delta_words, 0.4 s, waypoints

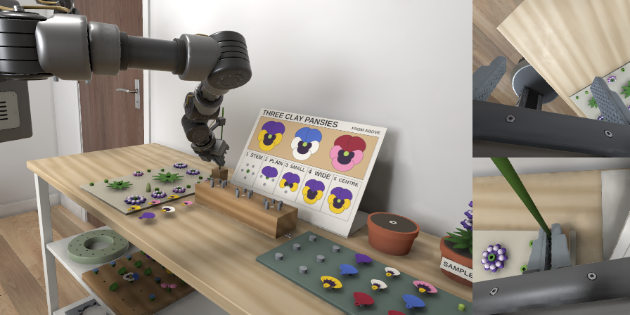R -36 324 1127, 36 68 64, 87 0 -49, 4. L -598 83 1275, 0 100 0, 100 0 -6, 110. Base. Camera 399, 2 26 97, 100 -6 0

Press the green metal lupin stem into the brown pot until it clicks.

R up 22 tipaway 0 close 3 L right 0 B500500500
